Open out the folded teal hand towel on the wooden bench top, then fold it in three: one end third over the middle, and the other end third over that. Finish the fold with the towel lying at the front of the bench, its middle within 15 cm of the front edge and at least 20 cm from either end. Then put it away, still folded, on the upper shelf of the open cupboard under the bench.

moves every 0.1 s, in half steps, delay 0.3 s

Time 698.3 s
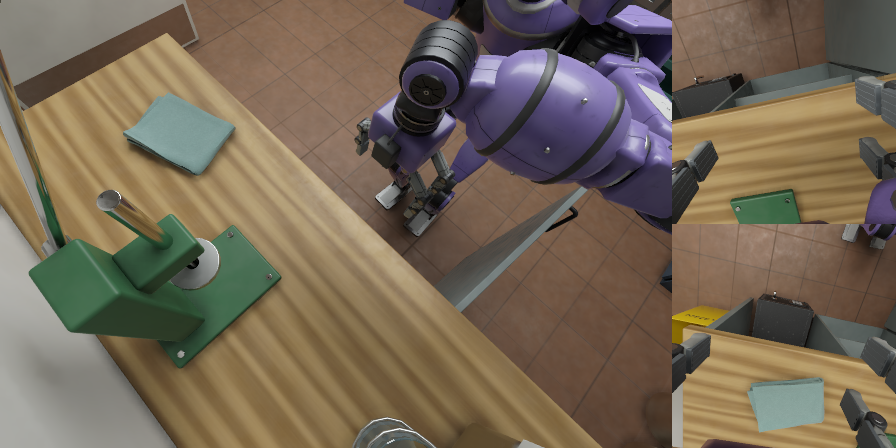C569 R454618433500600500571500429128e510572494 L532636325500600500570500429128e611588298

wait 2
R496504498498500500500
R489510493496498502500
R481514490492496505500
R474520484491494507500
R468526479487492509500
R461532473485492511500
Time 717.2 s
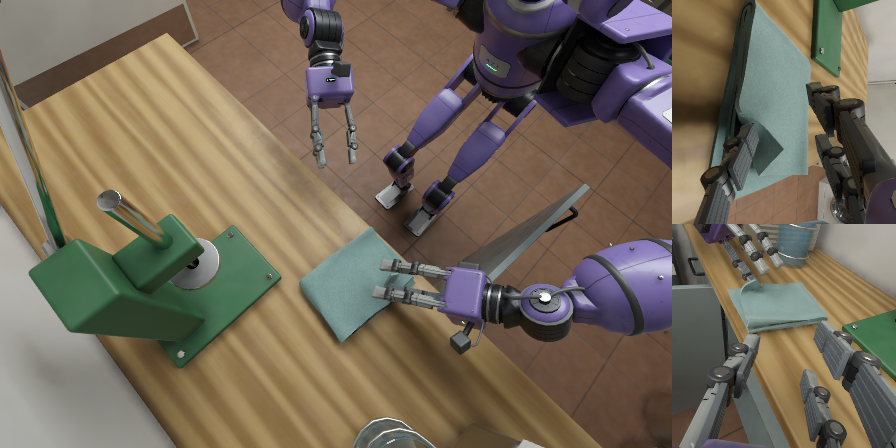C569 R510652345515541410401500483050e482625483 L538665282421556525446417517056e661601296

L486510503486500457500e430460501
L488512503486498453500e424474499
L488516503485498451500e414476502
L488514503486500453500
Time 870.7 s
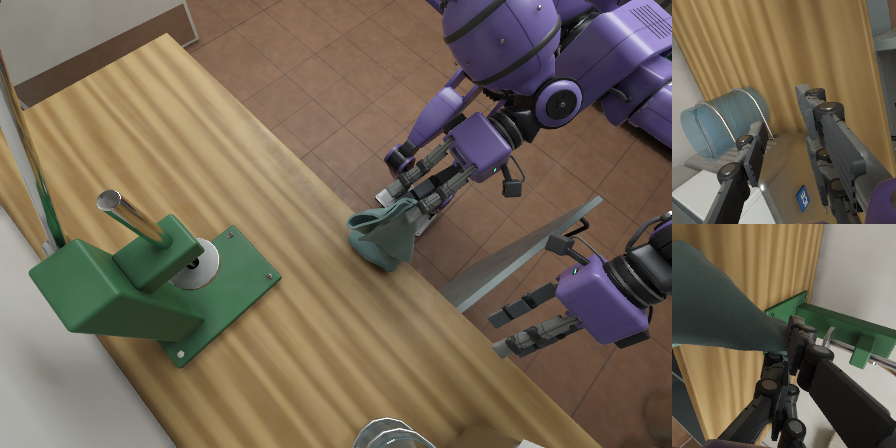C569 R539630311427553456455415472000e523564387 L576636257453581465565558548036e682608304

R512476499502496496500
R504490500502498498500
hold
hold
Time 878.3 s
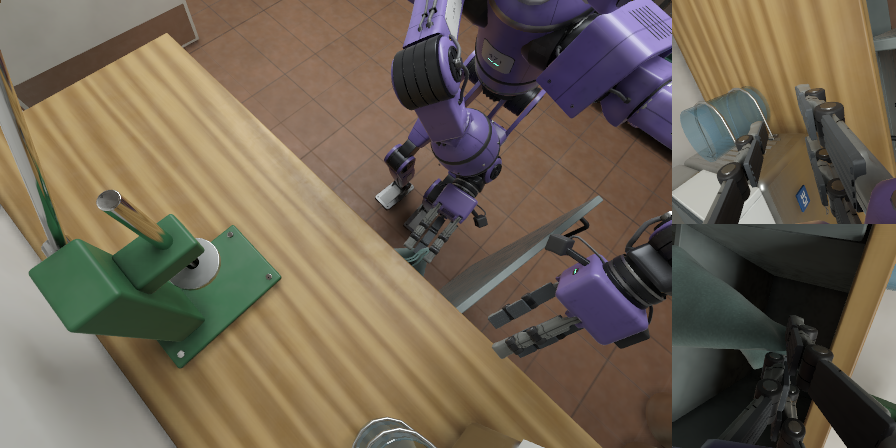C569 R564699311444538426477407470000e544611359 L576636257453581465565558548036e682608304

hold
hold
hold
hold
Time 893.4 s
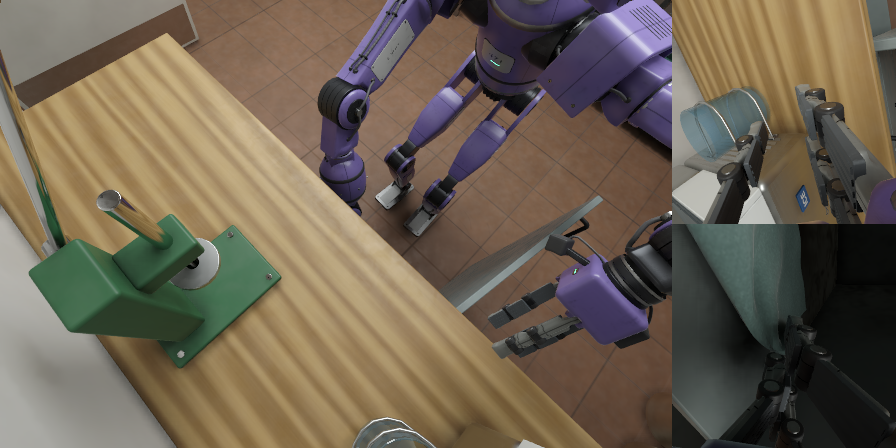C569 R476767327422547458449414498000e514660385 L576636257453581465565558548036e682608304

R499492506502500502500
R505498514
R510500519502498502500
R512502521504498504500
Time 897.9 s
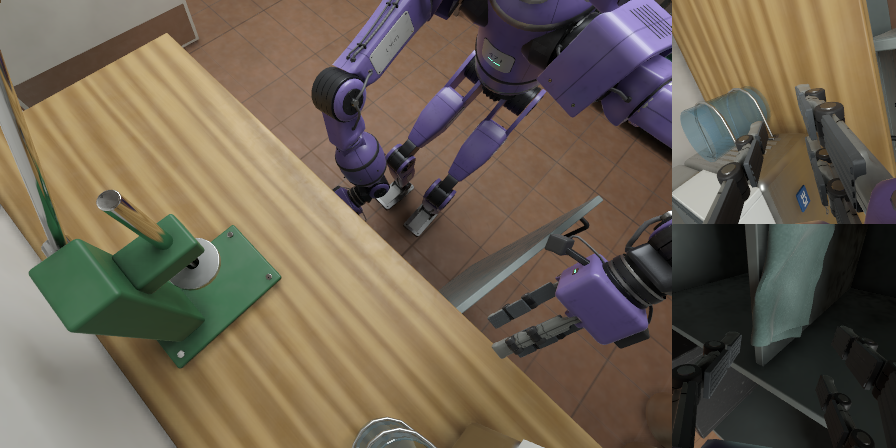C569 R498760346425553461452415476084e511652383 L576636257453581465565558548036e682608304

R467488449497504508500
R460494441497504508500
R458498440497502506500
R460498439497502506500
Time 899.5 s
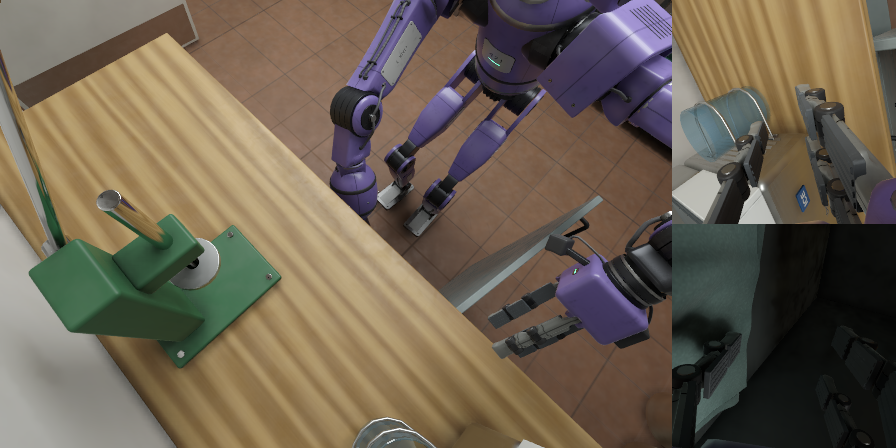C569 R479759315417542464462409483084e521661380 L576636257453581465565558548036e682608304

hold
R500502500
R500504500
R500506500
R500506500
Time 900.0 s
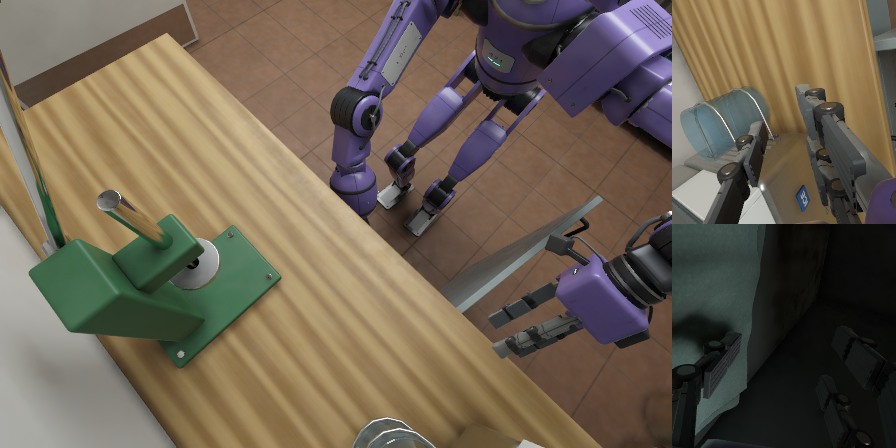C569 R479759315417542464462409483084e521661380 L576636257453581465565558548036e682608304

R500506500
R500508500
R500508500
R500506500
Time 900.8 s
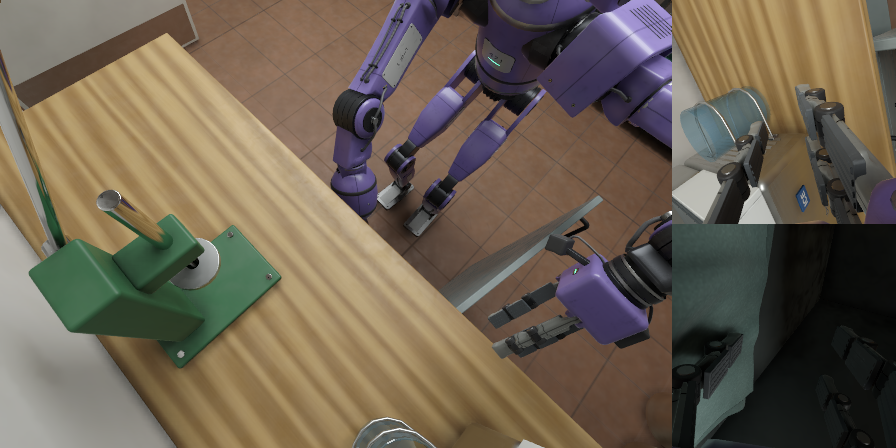C569 R479762315417542464461409483084e523663380 L576636257453581465565558548036e682608304

R500508500
R498506500
R498504500
hold
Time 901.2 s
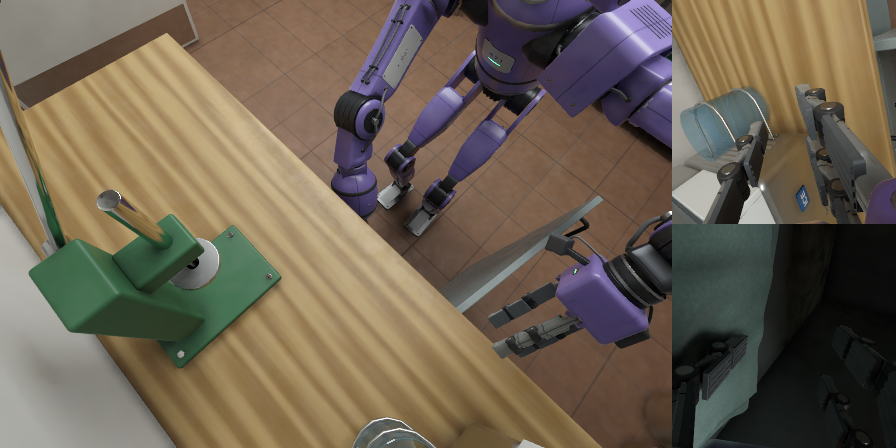C569 R479763315417542464461409483083e523665381 L576636257453581465565558548036e682608304

hold
hold
R498502496500498500500
R495502490500496500500
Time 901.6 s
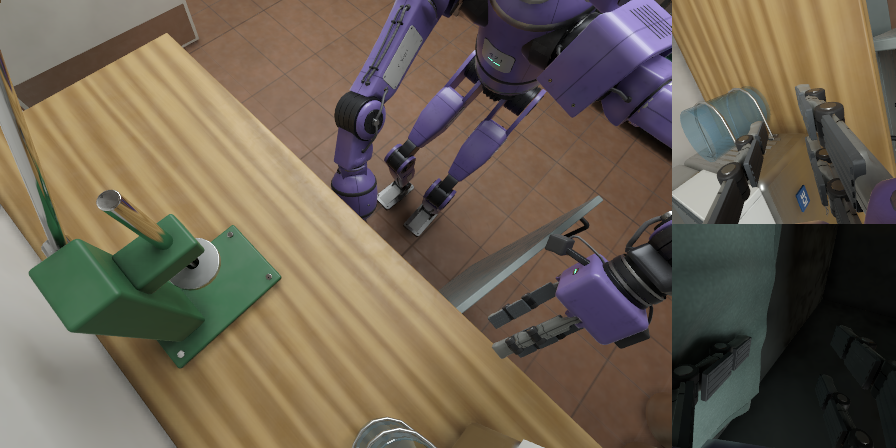C569 R479764315417542464461409483083e524666381 L576636257453581465565558548036e682608304

R493500485500494500500
R490500479500492502500
R488500475500492502500
R487502473498492500500
R487500471498490500500
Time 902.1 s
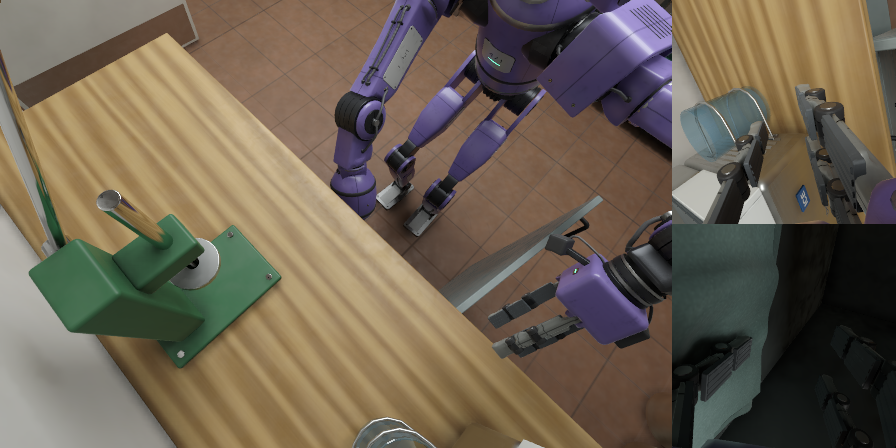C569 R478764313418542462462409482083e524666381 L576636257453581465565558548036e682608304

R487500473500490500500
R488500475500490500500
R488502477498490500500
R492502483
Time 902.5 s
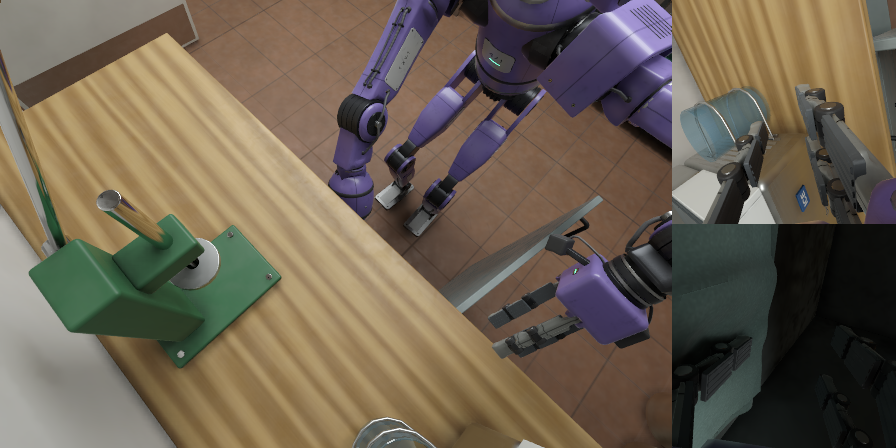C569 R476764307420541456464409480083e526668381 L576636257453581465565558548036e682608304

R495500488500496502500
hold
hold
hold
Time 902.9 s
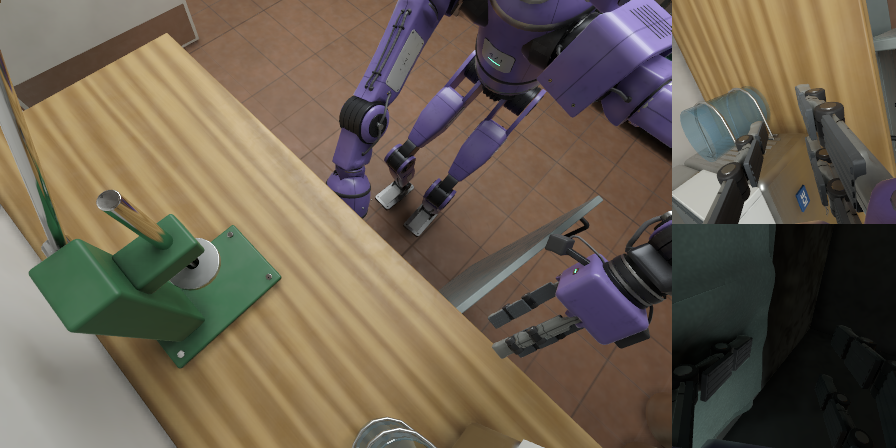C569 R473764303423541451465409478083e527670382 L576636257453581465565558548036e682608304

R500498500498500500460
R502492502498500500460
R504486504498500502460
R509480505498500502500e489472487
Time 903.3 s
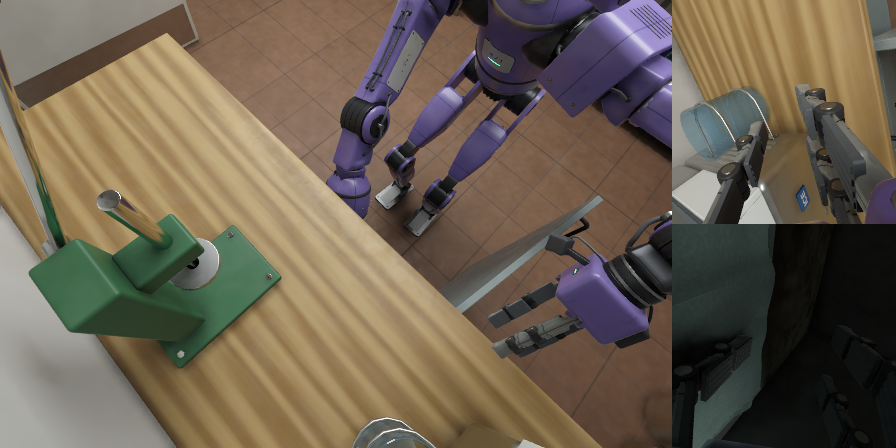C569 R473764302423541451466409477083e528671382 L576636257453581465565558548036e682608304

R517476510496500502500e487464485
R523470514496500504460e481460486
R534470521498498502474e479456486
R545470526498498502500
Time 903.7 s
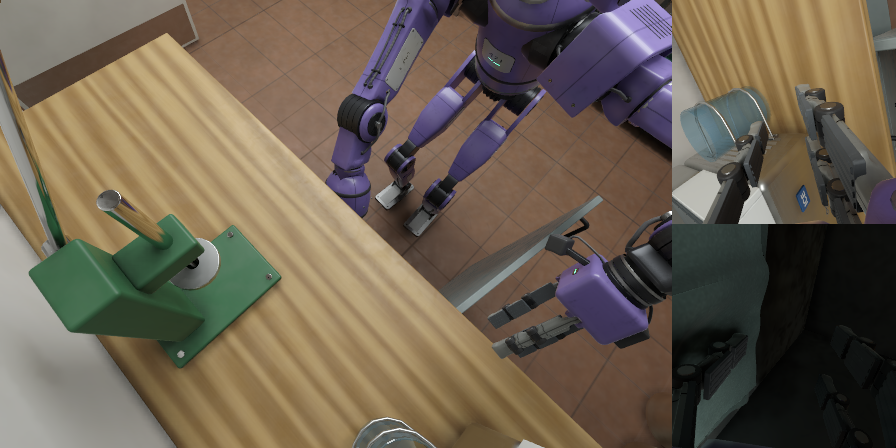C569 R474761303423539450467408479077e525667381 L576636257453581465565558548036e682608304

R555468527500496502500
R563472530502494500500
R567470530502492498500
R571472532504492496500
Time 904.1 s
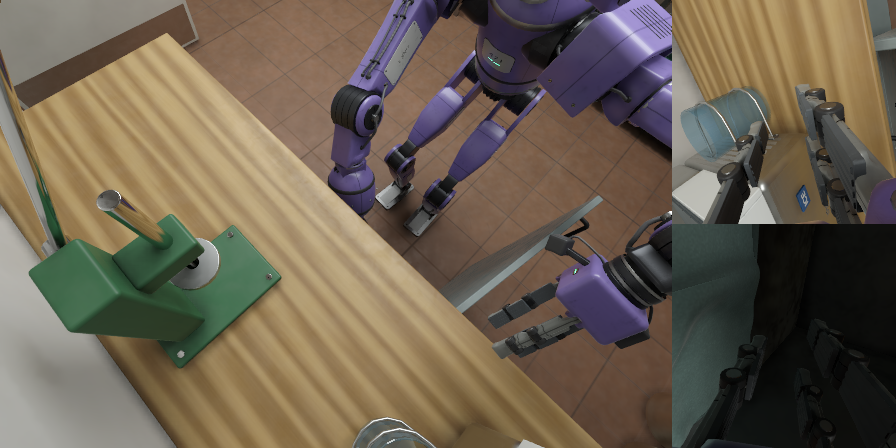C569 R482754307423537448469407480036e521657378 L576636257453581465565558548036e682608304

R575472531504492496500
R577474531505490493500e502460484
R577472529505488493500e506460483
R577468525506488495500e507462485
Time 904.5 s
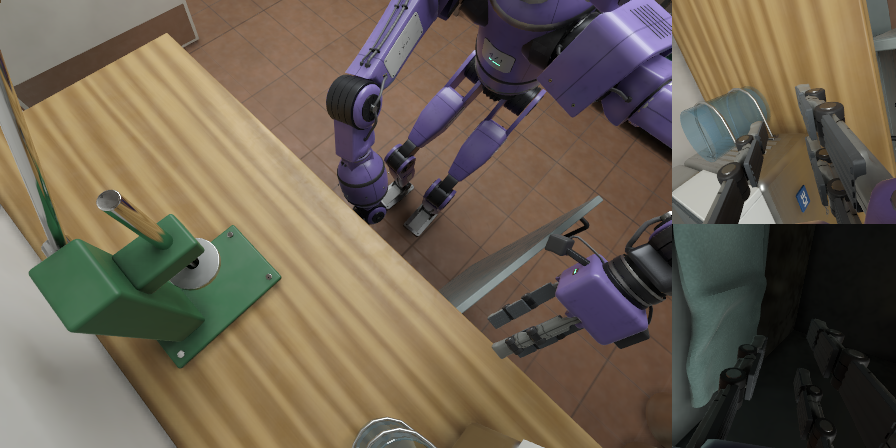C569 R496748314427539444469408476036e518647375 L576636257453581465565558548036e682608304

R578464519506486495500e509462485
R580462513505484493500e514460483
R579458507506484495500
R577456505506484495500
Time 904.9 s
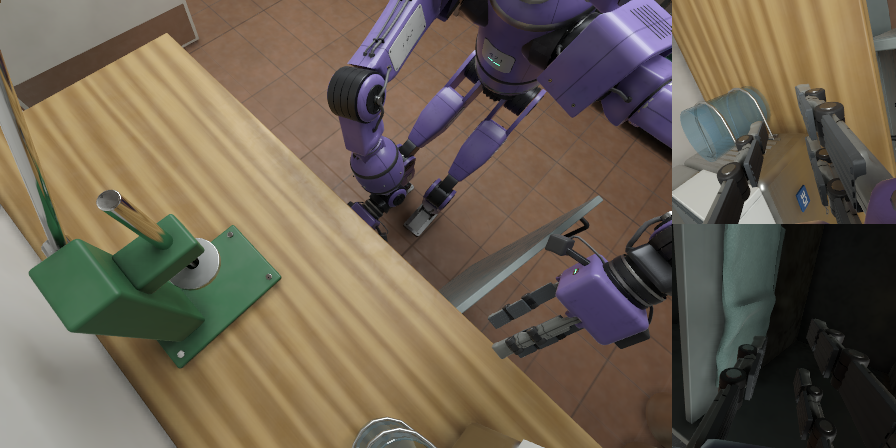C569 R513742321434544439467410470036e519638372 L576636257453581465565558548036e682608304

R571458505506484495500
R563464504504484496500
R546474502502488498500
R530482501502494498500
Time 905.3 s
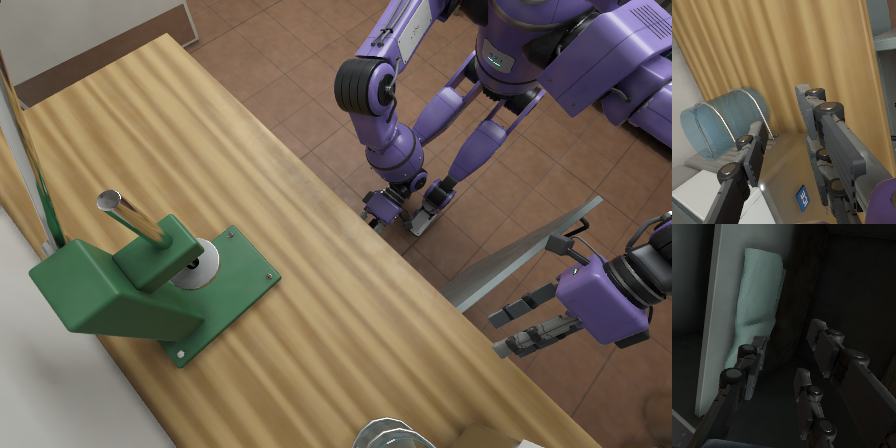C569 R530733324444550434467413462036e522629369 L576636257453581465565558548036e682608304

R514492501
R502498500500498500500
hold
R500500500
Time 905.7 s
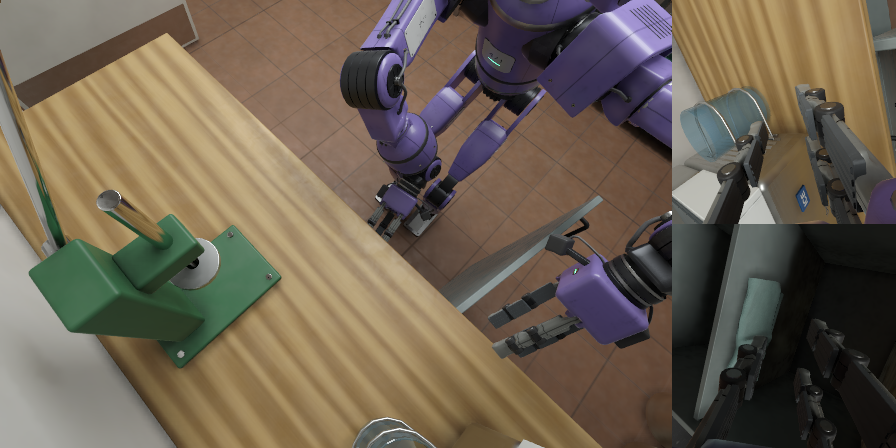C569 R540726325451553431469415457036e524624367 L576636257453581465565558548036e682608304

hold
hold
hold
hold
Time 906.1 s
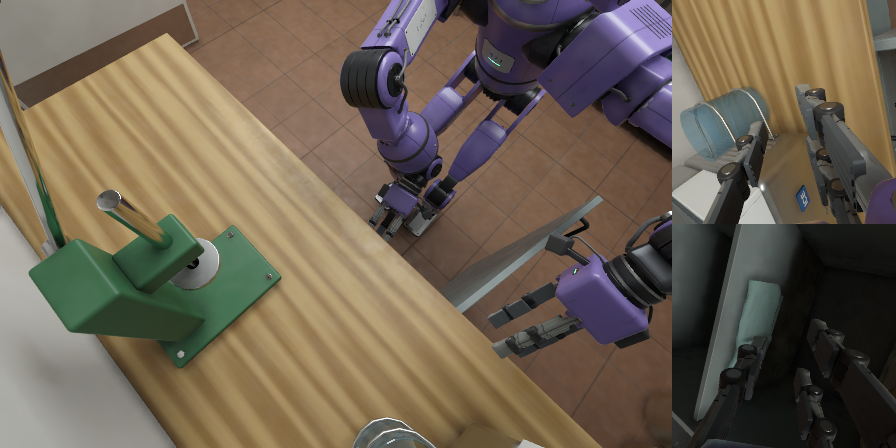C569 R541726325451553430469415457036e524623367 L576636257453581465565558548036e682608304

hold
hold
hold
hold
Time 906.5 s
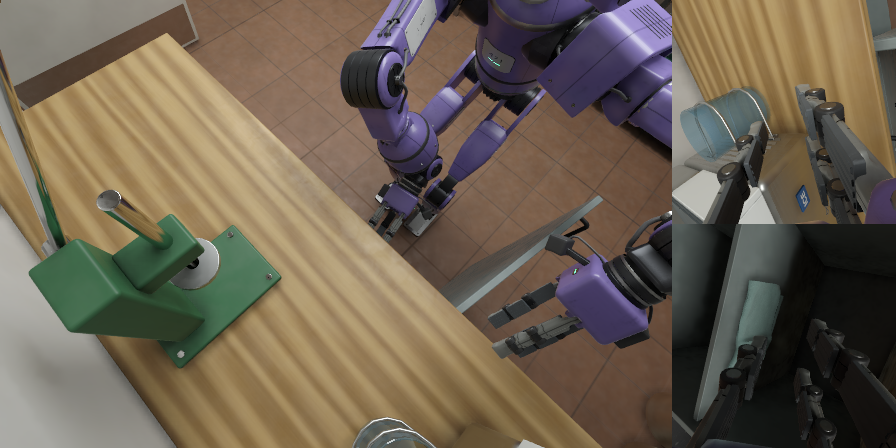C569 R541726325451553430469415457036e524623367 L576636257453581465565558548036e682608304

hold
hold
hold
hold
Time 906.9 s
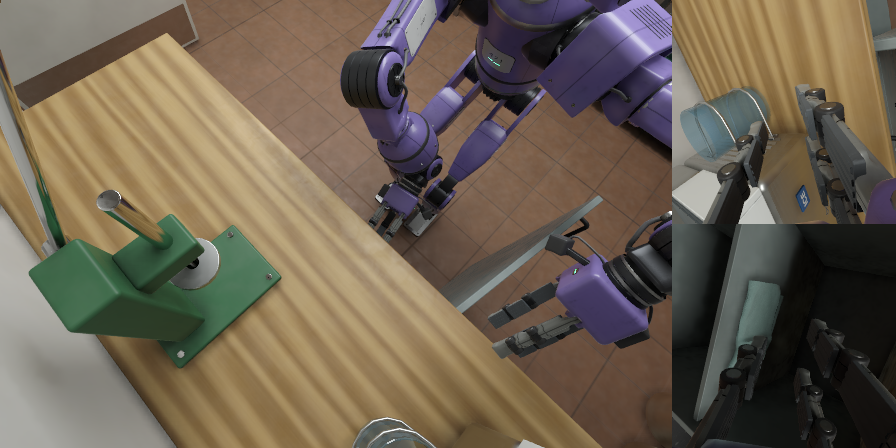C569 R541726325451553430469415457036e524623367 L576636257453581465565558548036e682608304

done
